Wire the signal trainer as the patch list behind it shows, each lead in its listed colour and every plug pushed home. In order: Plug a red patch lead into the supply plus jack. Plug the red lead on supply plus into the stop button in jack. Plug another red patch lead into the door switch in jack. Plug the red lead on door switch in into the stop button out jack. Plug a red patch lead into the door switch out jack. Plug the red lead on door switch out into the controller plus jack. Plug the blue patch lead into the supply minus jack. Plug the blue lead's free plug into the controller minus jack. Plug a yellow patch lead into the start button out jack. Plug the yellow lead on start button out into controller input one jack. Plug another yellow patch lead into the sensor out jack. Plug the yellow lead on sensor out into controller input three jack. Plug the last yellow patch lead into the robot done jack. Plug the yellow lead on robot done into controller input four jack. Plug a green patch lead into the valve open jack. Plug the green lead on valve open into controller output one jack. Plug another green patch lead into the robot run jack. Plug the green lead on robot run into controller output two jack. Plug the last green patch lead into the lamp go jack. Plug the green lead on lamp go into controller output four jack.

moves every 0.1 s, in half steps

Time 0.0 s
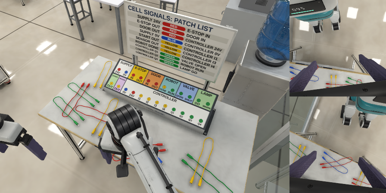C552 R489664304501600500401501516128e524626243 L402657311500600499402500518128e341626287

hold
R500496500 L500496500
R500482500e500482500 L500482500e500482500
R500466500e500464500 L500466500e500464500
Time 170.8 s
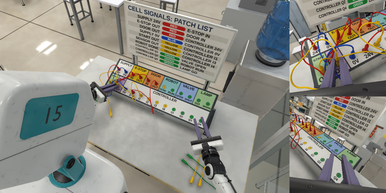C552 R569709375495517598595470510023e573666239 L459730447565535567568513428011e348686377

hold
hold
hold
L495494498
L495482494
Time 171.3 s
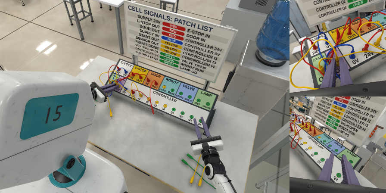C552 R569709375495517598595470510023e573666239 L459730447565536567568513428011e348686377

L496480496
hold
hold
hold
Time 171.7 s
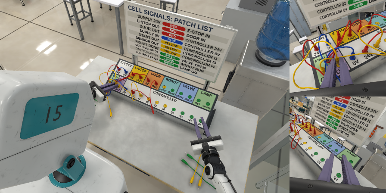C552 R569709375495517598595470510023e573666239 L458727446564536568568514428011e347685377

L502500499
hold
L504502500
L508506503
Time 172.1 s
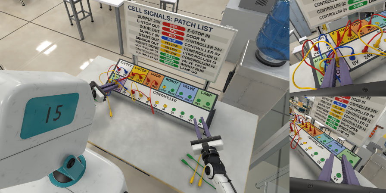C552 R569709375495517598595470510023e573666239 L459727446565536568568513428011e347685377

L506510504
L504514504
L504522507
L502528508
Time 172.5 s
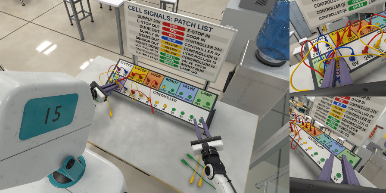C552 R569708375495517598595470510023e573666239 L460727447565534568568514428011e348686378

L501530506
hold
hold
hold
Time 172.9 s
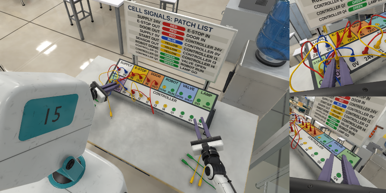C552 R569708375495517598595470510023e573666239 L460727447565532568568514428011e348687377

L496518500
L496506496
L496504496
L500498496
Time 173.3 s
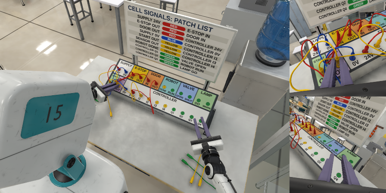C552 R569709376495518598595470510023e573666239 L460728447564535568568514428011e348686378

hold
hold
hold
L502502504
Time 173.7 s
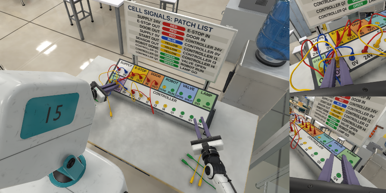C552 R569709375495517598595470510023e573666239 L460728446564535568568514428011e348685378

L504502507
L504506509
L504510507
L504516509
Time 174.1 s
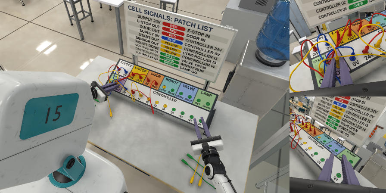C552 R569708375495517598595470510023e573666239 L460728447565535568568514428011e349686378

L503522510
L502522508
hold
hold
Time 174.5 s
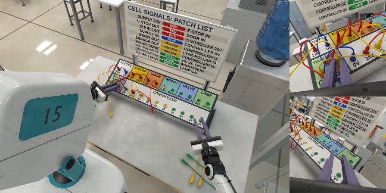C552 R569708375495517598595470510023e573666239 L461728448565533568568514428011e349687378

hold
hold
hold
L495510503
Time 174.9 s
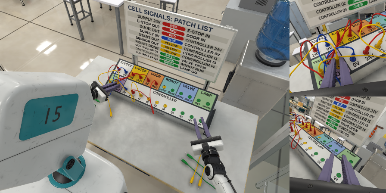C552 R569709375495517598595470510023e573666239 L461728448565534568568514428011e349687378

L493500499
L492496497
hold
hold
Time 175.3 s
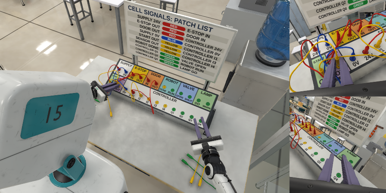C552 R569709375495517598595470510023e573666239 L460728447565536567568513428011e348686378

hold
hold
hold
hold
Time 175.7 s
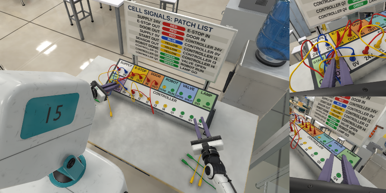C552 R569709375495517598595470510023e573666239 L460728447565536567568513428011e348685378

hold
L493504499
L489508496
L492510497
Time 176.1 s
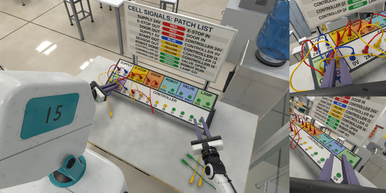C552 R569709375495517598595470510023e573666239 L459728447565535567568513428011e348686377

L496514500
L497520504
L499526507
L499522507
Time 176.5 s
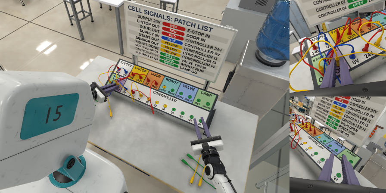C552 R569709375495517598595470510023e573666239 L460730447565534567568513428011e348687377

L497514504
hold
hold
L495500498
L493488495
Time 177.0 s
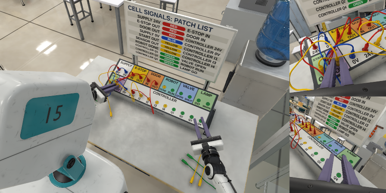C552 R570709375495518598595470510023e573666239 L459730447565536567568513428011e348687377

L496486496
hold
hold
L500500500
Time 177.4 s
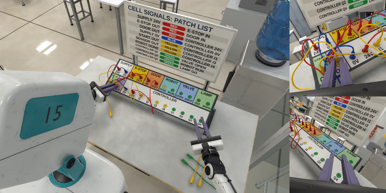C552 R569709375495517598595470510023e573666239 L459728446564536568568513428011e347685377

hold
hold
L502500499496500504500
L503502501493500508500
L504510503494500505500
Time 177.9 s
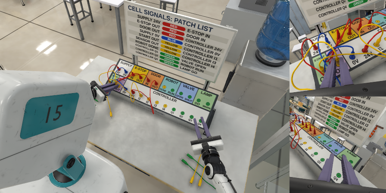C552 R569709375496517598595470510023e573666239 L459728446563539567568514428011e348683378

L503520505
L503532510
L504540512
L503538510
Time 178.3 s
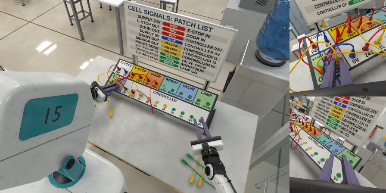C552 R569708375495517598595470510023e573666239 L460731447564538567568513427011e349686379

L501528506
L498514501
L496502497
L496498497
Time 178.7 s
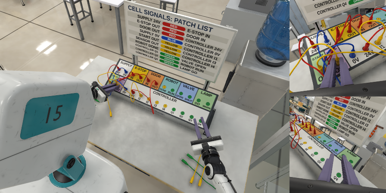C552 R570709375496518598595470510023e573666239 L460731447563540566568513428011e349685379

hold
hold
hold
L499498498501500502515
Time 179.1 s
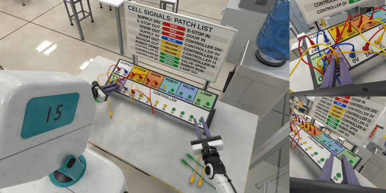C552 R569709375495517598595470510023e573666239 L460731447563541566568513428011e349684379

L499498498501500502512
hold
hold
hold
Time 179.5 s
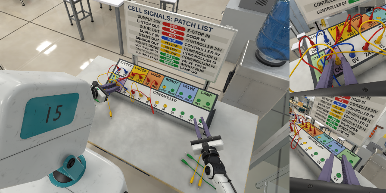C552 R569709375495517598595470510023e573666239 L459731447563541566568514428023e349684379

hold
L496498497
L482488482
L467474465
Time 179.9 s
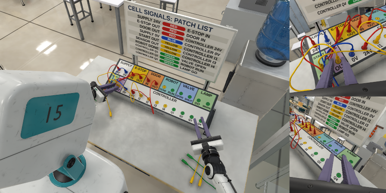C552 R569709375495517598595470510023e573666239 L457729444563541566568514428023e347683378

L452462448496496500500
L446456440487492502500
L457464450472486507500
L476482461461480511500
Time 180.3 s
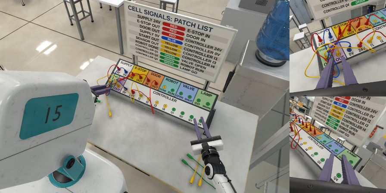C552 R569709375495517598595470510023e573666239 L447720433556552565573506432023e338675372

L489494468454478511500
L495500471453478512500
L499504471451476513500
L501506470453476512500
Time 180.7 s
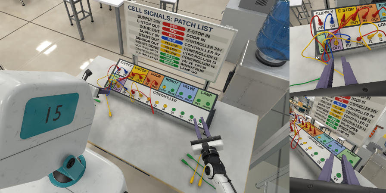C552 R569709375496517598595470510023e573666239 L446720427539577550585491447023e345672378

L503510470453476512500
L506510471454476511500
L508512471454476511500
L508514471455478513500
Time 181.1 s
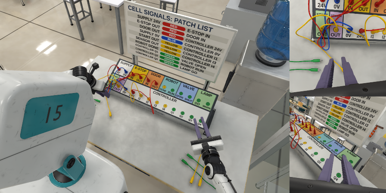C552 R569709375496517598595470510023e573666239 L448722421525594525593483468023e356671386

L507518474453478514500
L508520476454476511500
L507522479454476511500e554500518
L505522479454476511500
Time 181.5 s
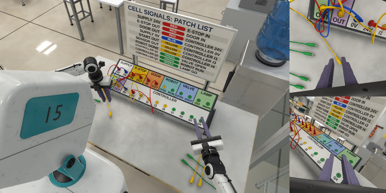C552 R569709375496517598595470510023e573666239 L449726416514599493599485492023e369671391

L506522481454476511500
L505528484455476513500
L506532486457478512500
L505536484459478511500
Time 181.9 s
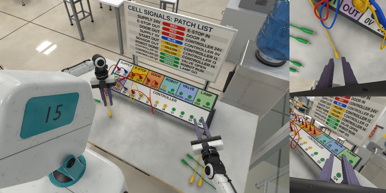C552 R570709375496518598595470510023e573666239 L451733413510592462599495513023e382675394

L504540485470484508500
L505540488486492503500
L504526494496496502500
L501510497
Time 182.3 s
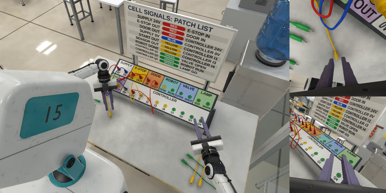C552 R569709375496517598595470510023e573666239 L452739411510587453598500519023e388680393

L498502501
hold
hold
hold
L498516492497496499500
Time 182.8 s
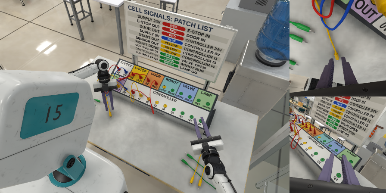C552 R569709375495517598595470510023e573666239 L452740411510588453598500519023e388680393

L497534484497490499500
L498538487497492499500
L500530496
L500516500
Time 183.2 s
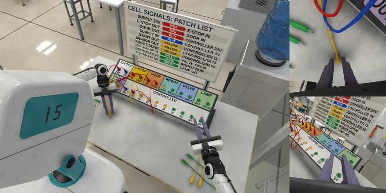C552 R569709375495517598595470510023e573666239 L451747408512587452597500524023e385684392

hold
L500500500
hold
L500500500500500500477
hold
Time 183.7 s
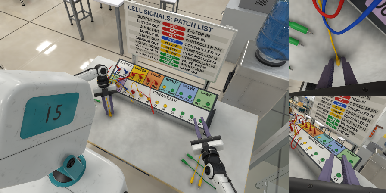C552 R569709375495517598595470510023e573666239 L451747408512587452597500524023e385684392

hold
hold
hold
hold
L500496500
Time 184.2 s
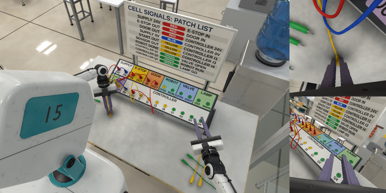C552 R569709375495517598595470510023e573666239 L451747408512587452597500524012e385684392

L504470498e496480504
L508440498504500500500
L523420497519504497500
L540416496533508495500
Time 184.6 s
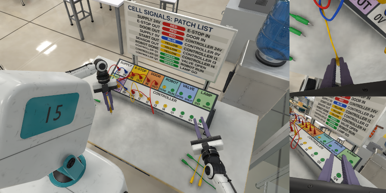C552 R569709375495517598595470510023e573666239 L455734408513591461597496522012e383678393

L550428498545512496500
L551444499551514495500
L550454498552514492500
L552458497554512491500e511466504
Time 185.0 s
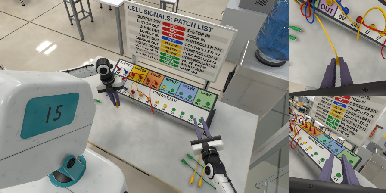C552 R569709375495517598595470510023e573666239 L466721407515599497599486508012e383670394

L555460498554512491500
L559460498555514493500
L558462496553514494500
L558464491555514493500
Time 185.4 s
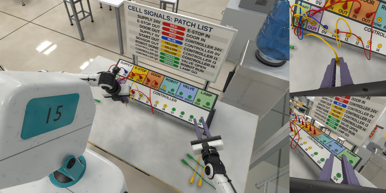C552 R569709375495517598595470510023e573666239 L479713406521591536598481491012e389664395

L559466493555514493500
L561468497555512493500
L562468499555512493500
L564468498555514493500
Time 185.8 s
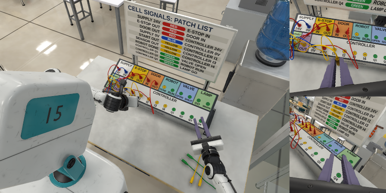C552 R569709375496517598595470510023e573666239 L492706404530567567595484473012e402660394

L563470500555514493500
L563474502556514492500
L567478505556514492500
L568486507554512491500
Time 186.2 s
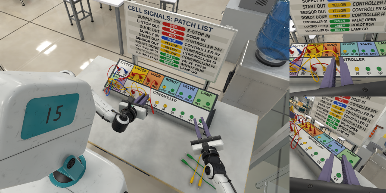C552 R569709375496518598595470510023e573666239 L506701405541533585591493459012e416660391

L563512514546510493500
L554540523536510496500
L538572528521508498500e532542484
L526592530
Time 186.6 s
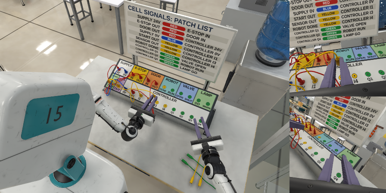C552 R569709375496518598595470510023e573667239 L517713409547511588588501453012e427667386

L515586526
L508566521500500500500
L502536513
L500512504
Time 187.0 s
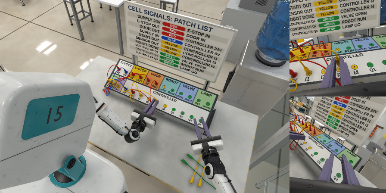C552 R569709375496517598595470510023e573667238 L519724413547510588588501453012e430676384

hold
hold
L500506504
L502512508
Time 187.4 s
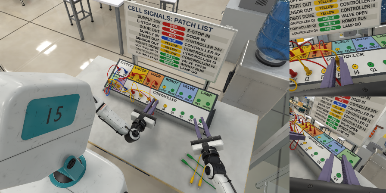C552 R569709375495517598595470510023e573667239 L519725414547511588588501453012e430676384

L504516507
L503518505
L503520505
L503524510
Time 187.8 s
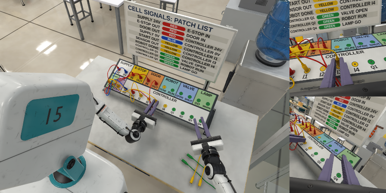C552 R569708375495517598595470510023e573667239 L519729415547510588588500453012e430679383

L505538515
L506548517
L505544515
L502538513
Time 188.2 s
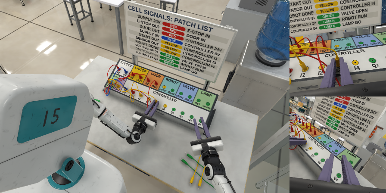C552 R569708375496517598595469510023e573667239 L520731416547505588588500453012e432683381

L500522504
L497506499
L496502497
hold
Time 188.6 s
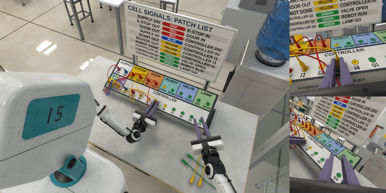C552 R570709376495517598595470510023e573667239 L520731416547510588588500453012e431681383

hold
hold
L497502499498500501514
L497502499498500501512
hold
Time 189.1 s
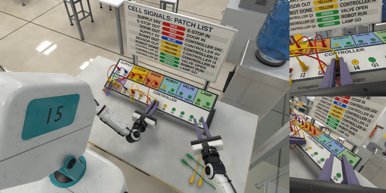C552 R569709375495517598595470510023e573667238 L520731416547510588588500452012e430681383

hold
R501502497499500498500 L497498495e505492497
R501506479503498487500 L485494474
R504512462509496473500 L473490449
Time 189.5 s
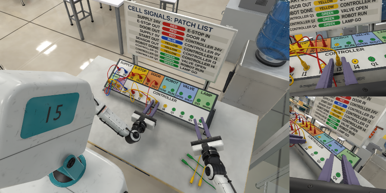C552 R570709374496517598593466510023e572666237 L518730413547511588588500453024e430680383

R503512461515492462500 L461486435
R502510468515490454500 L449480434498498501500
R500510473518490451500 L421478458494498505500
R499510476517490449500 L395474485487498509500e431456541
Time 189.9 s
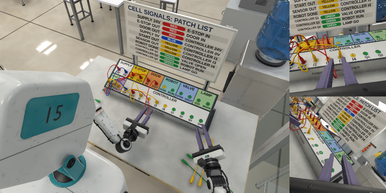C552 R570711366493507600576436510023e571667233 L506727400547514587588501453024e426678386

R499506480517488449500 L381472503474498515500
R502506481518488451500 L377470509465498520500
R501508479519488453500 L377476514461498521500
R499506480518488451500 L376482515460498522500
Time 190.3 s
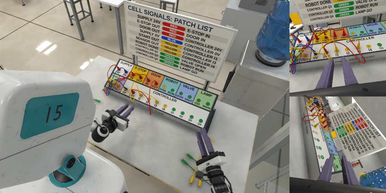C552 R570712361485497599546411504023e571668235 L480721402543541581588501453024e399663395

R500506482518488451500 L376482515458498523500e329426488
R500506482521488452500 L374480515458500523500
R500506482521486452500 L373480518458500523500
R500506482521486452500 L372480521457498521500
